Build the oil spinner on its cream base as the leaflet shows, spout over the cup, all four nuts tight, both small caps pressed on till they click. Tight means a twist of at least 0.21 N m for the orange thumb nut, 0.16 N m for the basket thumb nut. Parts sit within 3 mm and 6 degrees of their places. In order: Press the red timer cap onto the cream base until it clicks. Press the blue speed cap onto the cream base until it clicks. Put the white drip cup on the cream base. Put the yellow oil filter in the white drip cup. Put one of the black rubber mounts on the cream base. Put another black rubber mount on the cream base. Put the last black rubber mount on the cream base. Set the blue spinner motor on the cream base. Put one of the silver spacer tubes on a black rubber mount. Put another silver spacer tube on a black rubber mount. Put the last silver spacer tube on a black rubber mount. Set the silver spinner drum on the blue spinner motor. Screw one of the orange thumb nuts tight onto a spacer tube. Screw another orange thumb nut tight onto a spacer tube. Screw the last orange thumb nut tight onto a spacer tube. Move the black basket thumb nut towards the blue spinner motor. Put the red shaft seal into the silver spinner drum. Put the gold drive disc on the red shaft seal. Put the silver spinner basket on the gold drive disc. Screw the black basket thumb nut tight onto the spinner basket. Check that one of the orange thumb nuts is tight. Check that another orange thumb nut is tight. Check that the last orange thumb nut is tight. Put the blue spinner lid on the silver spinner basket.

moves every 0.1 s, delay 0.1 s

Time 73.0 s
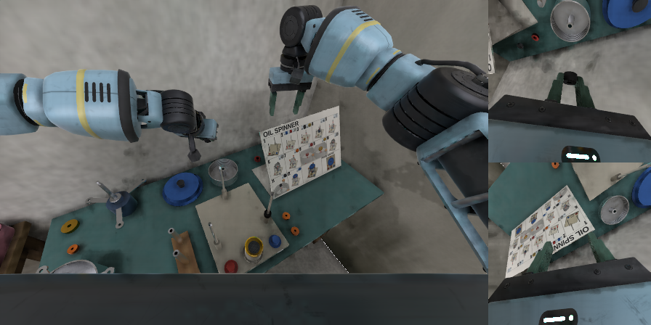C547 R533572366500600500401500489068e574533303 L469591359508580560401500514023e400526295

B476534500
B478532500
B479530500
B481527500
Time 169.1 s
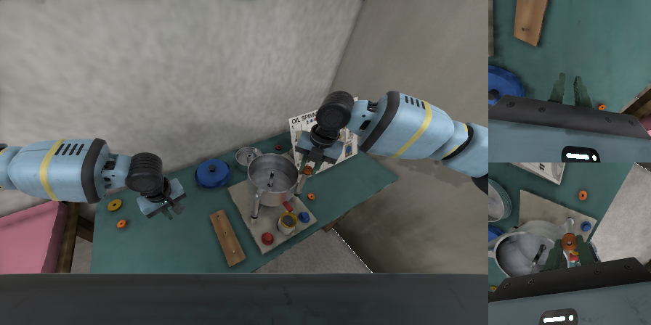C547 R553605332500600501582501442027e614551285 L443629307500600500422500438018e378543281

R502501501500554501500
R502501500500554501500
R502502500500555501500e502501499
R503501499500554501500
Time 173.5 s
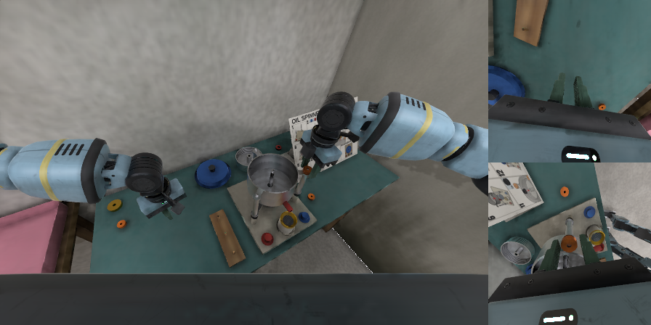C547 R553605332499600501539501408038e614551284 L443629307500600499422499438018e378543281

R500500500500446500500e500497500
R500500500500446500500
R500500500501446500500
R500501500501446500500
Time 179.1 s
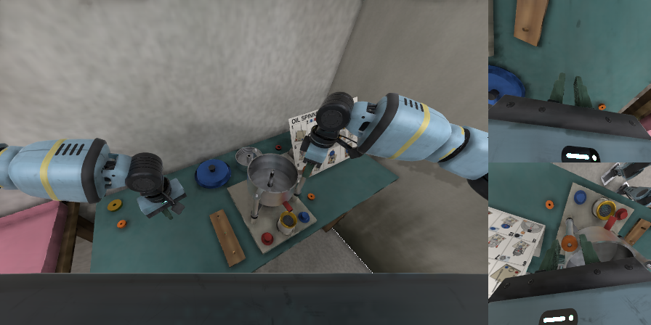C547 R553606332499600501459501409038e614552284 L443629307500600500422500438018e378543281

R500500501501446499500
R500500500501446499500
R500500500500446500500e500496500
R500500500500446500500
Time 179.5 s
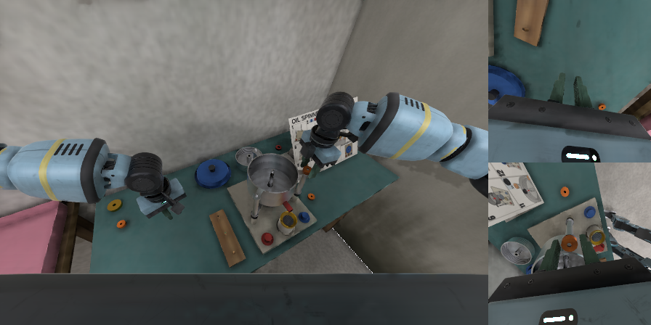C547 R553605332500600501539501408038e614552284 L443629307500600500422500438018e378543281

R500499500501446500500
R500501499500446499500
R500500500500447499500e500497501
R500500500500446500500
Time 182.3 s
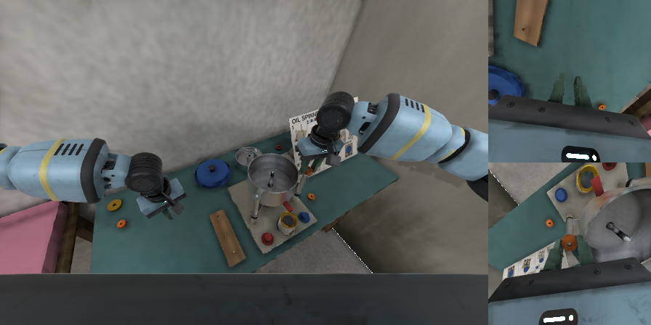C547 R553605332500600502400500493027e614553284 L443629307500600500422500438018e378543281

R501502499499555502500
R501502499499556502500e501502499
R501502499499556501500
R501502499500556501500
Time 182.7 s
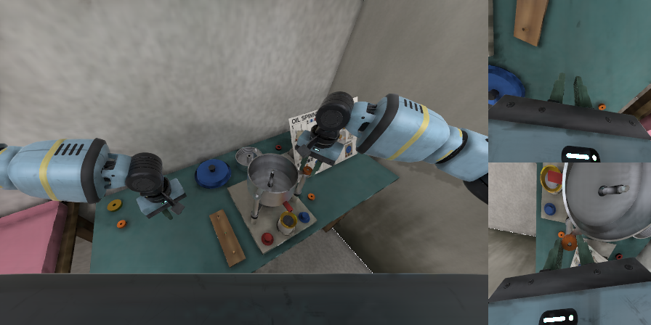C547 R553605332500600501427499568027e614554285 L443629307500600499422499438018e378543281

R501502499500553501500
R501502499500541501500e501501499
R500500500500492500500
hold
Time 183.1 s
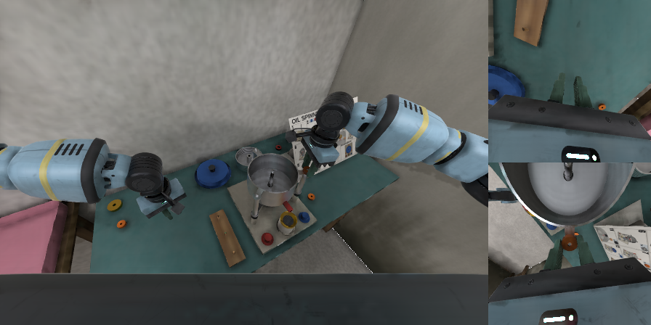C547 R553605332500600501489499599027e614555284 L443629307500600499422500438018e378543281

hold
hold
hold
R500500500500499500515
R500500500500499500511
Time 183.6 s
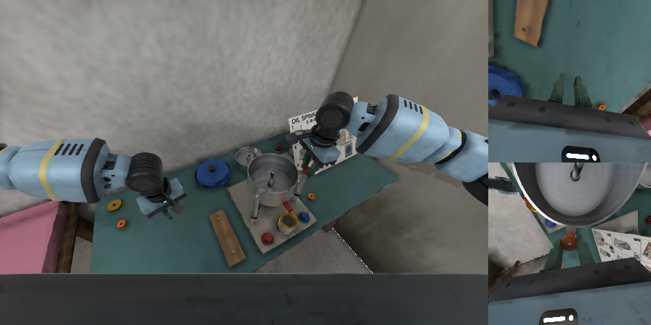C547 R553605332500600501471499596027e614554284 L443629307500600500422500438018e378543281

hold
hold
hold
hold
R500500500500500500506
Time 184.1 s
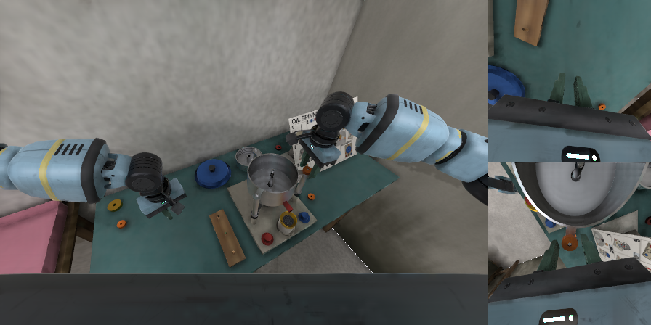C547 R553605332500600501470499596042e614554284 L443629307500600500422500438018e378543281

hold
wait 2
R500493500
R501486500499498499500
R503481500499488499500
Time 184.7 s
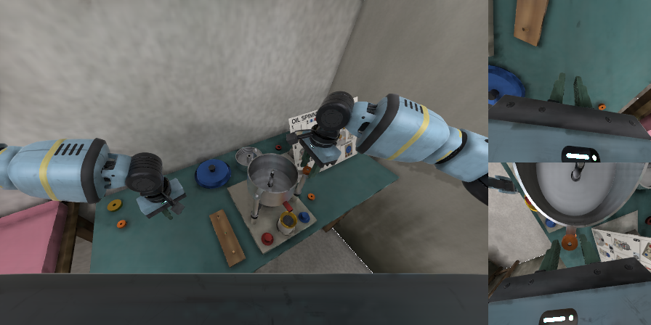C547 R553604332500600501470499596038e614554284 L443629307500600499422499438018e378543281

R506480501499478500500
R512483504500472500500
R518491506500469500509
R522500507500469500500
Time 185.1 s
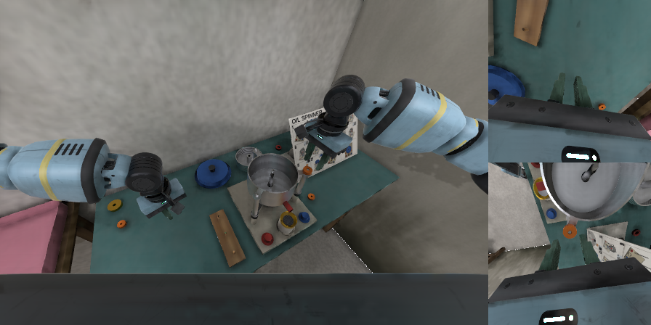C547 R556596333500600500444500583038e615550284 L443629307500600500422500438018e378543281

R523507507500469500500
R519513506500469500500
R516517505500469500500e506503494
R514519504500469499500e505503495
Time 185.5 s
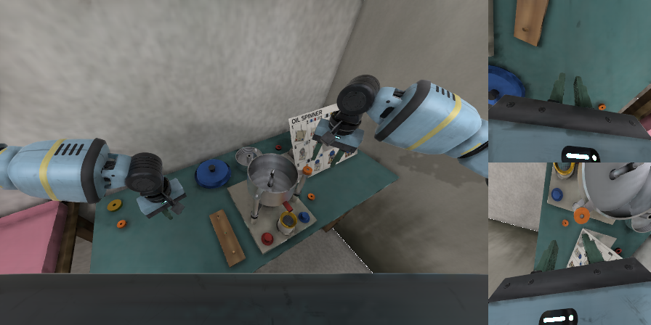C547 R565598336500600500412500548047e618552281 L443629307500600500422500438018e378543281

R512520504500469499500e504505496
R511522503500469500500
R509522502500469500500
R507522502500469500500
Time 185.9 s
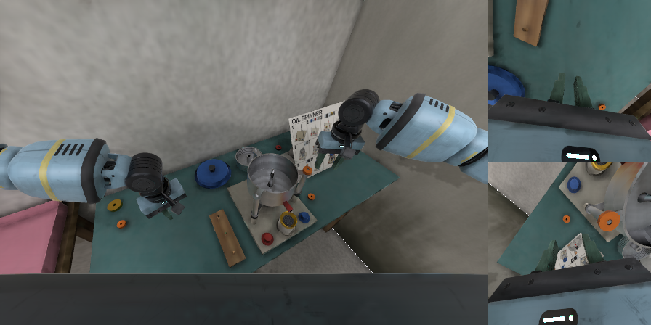C547 R570607337500600500400500503047e620554279 L443629307500600499422499438018e378543281

R505523502500469500500
R504524502500468500500
R503524501500468500500
R502524500500469500500e499505500
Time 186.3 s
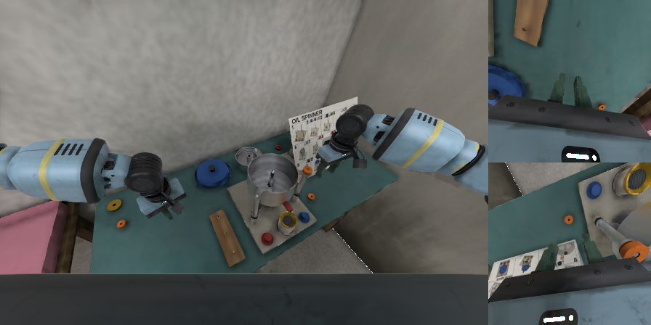C547 R573617338500600500410500456047e621558278 L443629307500600500422500438018e378543281

R502525499500470500500
R502529500500474500500
R502535500500480500500
R502539501500489500500
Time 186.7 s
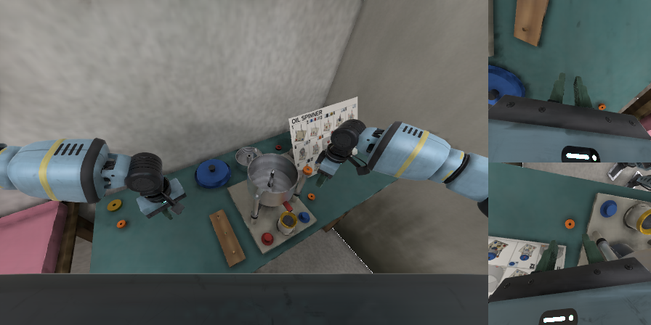C547 R574629338500600500438500422047e620561278 L443629307500600500422500438018e378543281

R501540501
R499533500
R499522499
R500511499
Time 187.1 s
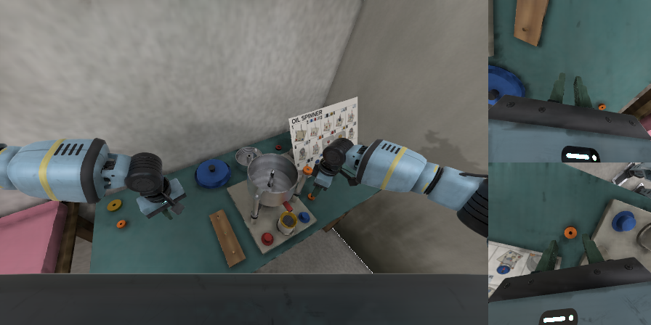C547 R574645338500600499446499416047e617569278 L443629307500600499422499438018e378543281

R499505499
hold
hold
hold
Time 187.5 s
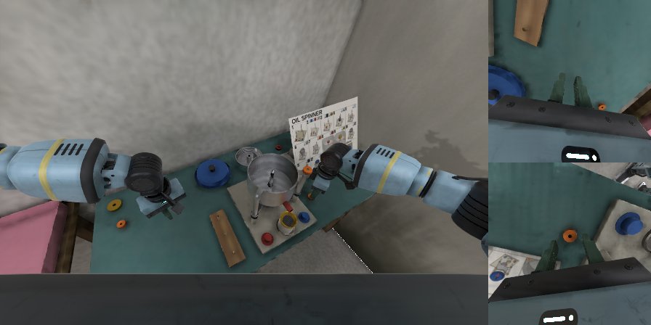C547 R574649338500600500445500416047e616570278 L443629307500600500422500438018e378543281

R500506500e498499501
R499514500501499500500e496503502
R498518501
R499519500
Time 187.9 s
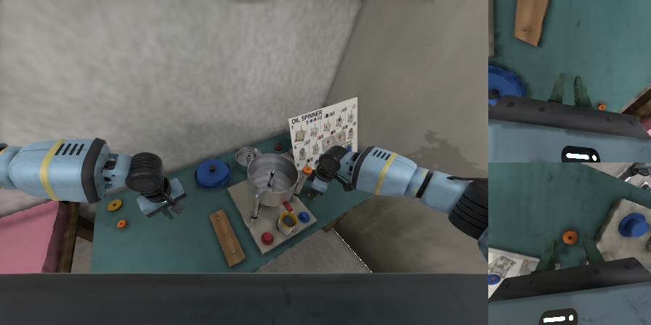C547 R574653338500600500446500416047e615571279 L443629307500600499422499438018e378543281

R500513501
R500510500
hold
hold
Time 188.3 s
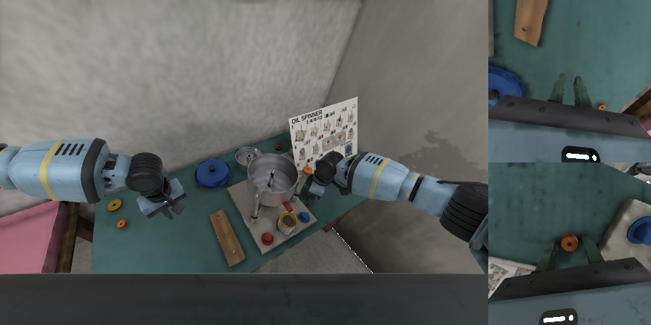C547 R574659338500600500446500416047e613574279 L443629307500600500422499438018e378543281

R500500500500500500460
R500500500500500500460
R500500500500500500460
R500500500500500500467
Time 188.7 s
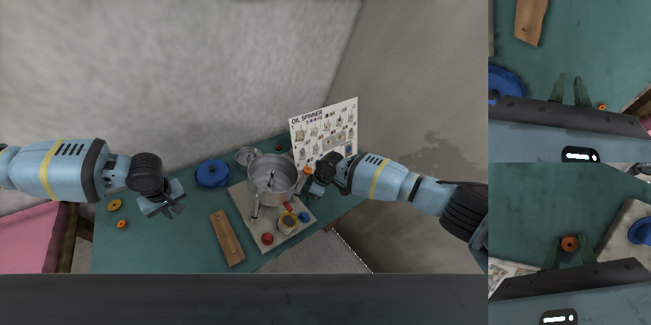C547 R574659338500600500446500416029e613574279 L443629307500600500422500438018e378543281

hold
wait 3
R500493500500499500500 L489500500500503500528
R500483500500496500500 L476500501500507500500
R500466500500486500500 L464501502500511499500
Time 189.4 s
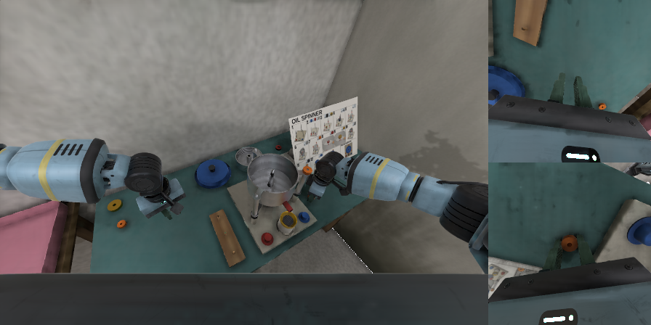C547 R573658338500600500447500415029e614574279 L441629307500600499420499439024e376543279

R500452500499476500500 L457503502500514499500
R499446501499471500500e510472501 L454504502500515500500
R496446501499470500500 L453504501500515501500
R493446501500470500500 L452506502500515500500
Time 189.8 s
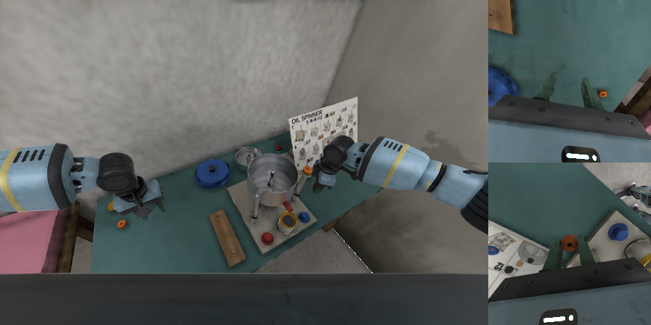C547 R573639339500600500476500403029e618565278 L423630309501600499410500456046e366544267

R489447502500470500500 L452509502500515500500
R482450506500470500500 L452511502500514500500
R475454510499470500500 L454512502500514500500
R468460512499470499500e477481521 L456517502500515501500
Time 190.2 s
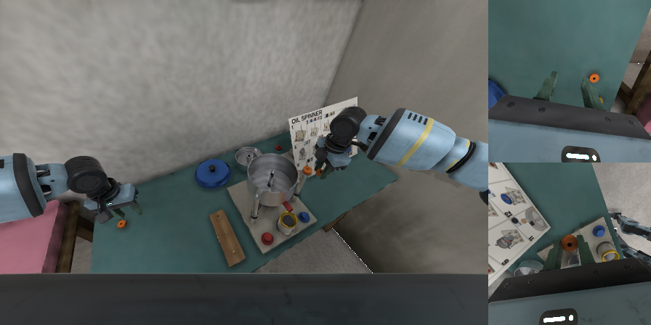C547 R568615340500600501521501402029e618555281 L402634310501600499403501477046e359546254

R461467513500471500500e471482523 L460521503501515501500
R455475514500471500500 L469524502500513500500
R451481515500470500500 L479524501500511500500
R449488516500470500500 L490520501500507501500
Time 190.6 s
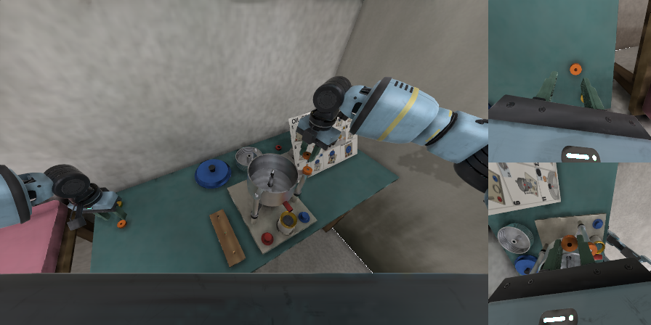C547 R552600346500600500562500422029e606548291 L385643311501600499400501498046e358548250

R448490517501470500500 L497514500501503501500
R448492517501470500500 L499507500501501500500
R449494517501471500500e447492514
R453499516501473500500
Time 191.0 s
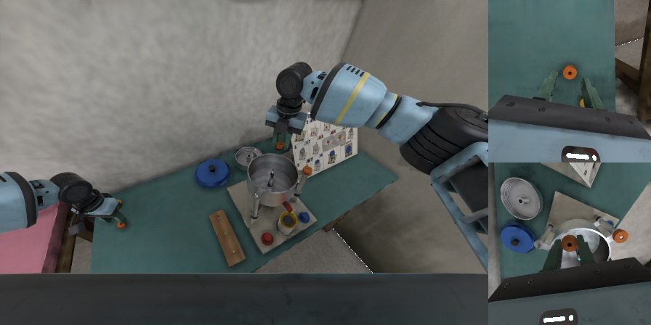C547 R529596353500600500591499458029e584546300 L382649311500600500400500505046e359550252

R460504513500476501500
R475511508500484501500
R490515504501491500500 L501500500
R498511501501496500500
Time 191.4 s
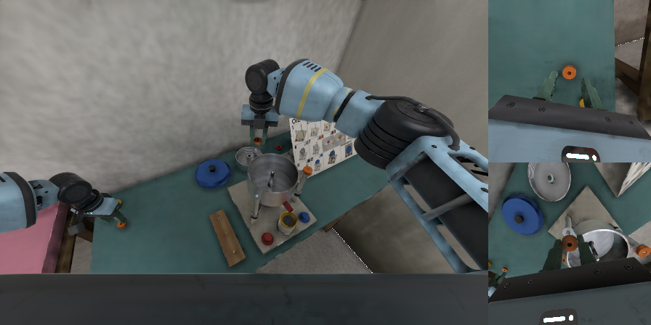C547 R512597359500600499600500491029e565545303 L382649311500600500400500505046e359550251

R500505500
hold
R500501500500500500500
hold
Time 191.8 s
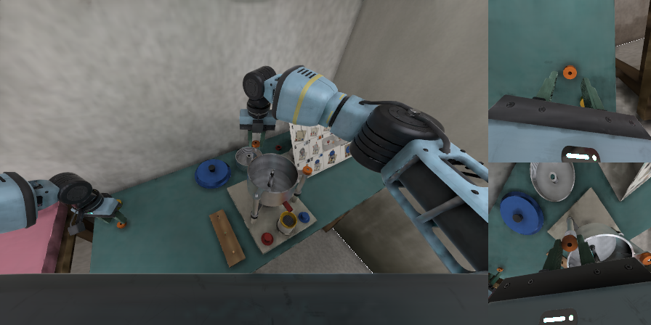C547 R512600359500600500600500495029e565547303 L383649311500600500400500505046e359550252

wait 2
R501501500
R502503499
R502505498
R501505499
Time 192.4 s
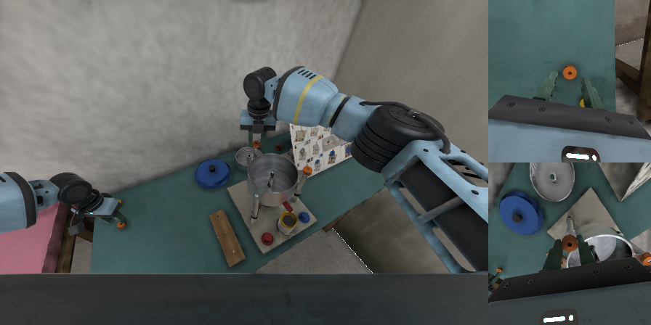C547 R512601359500600500600500495029e565547303 L383649311500600500400500505046e359550252

R500504499
R500504499
R500505500
R501506500
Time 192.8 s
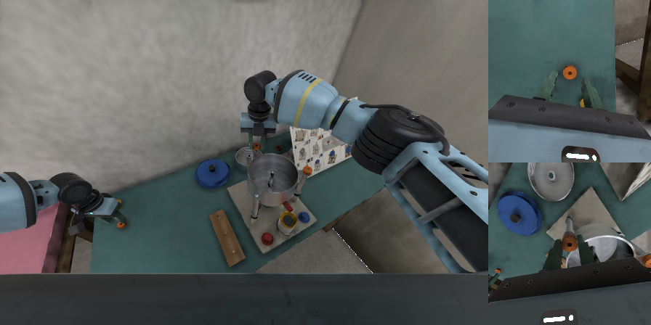C547 R512602358500600500600500495029e566548303 L383649311500600500400500505046e359550252

R501506500
R501505500
R501505500500500500500
R501506500
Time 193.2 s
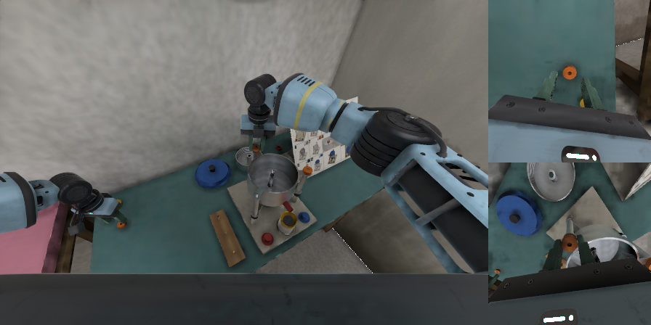C547 R512605358500600500600500495029e566550303 L383649311500600500400500505046e359550252

R501507500
R501500500
hold
hold
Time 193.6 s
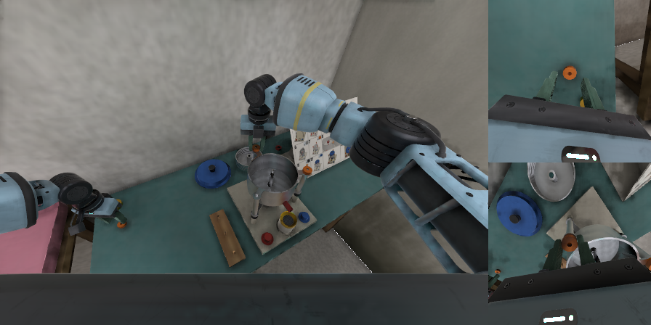C547 R512605359500600500600501495029e566550303 L383649311500600500400500505046e359550252

hold
hold
hold
R502501500499522500500
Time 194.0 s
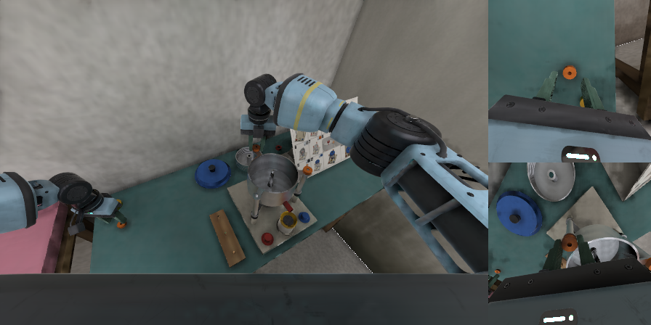C547 R512605358499600500600501495029e566550303 L383649311500600500400500505046e359550252

R502501499499543500500
R502501499500551500500
R502501499499552500500e501500500
R502501499499553500500
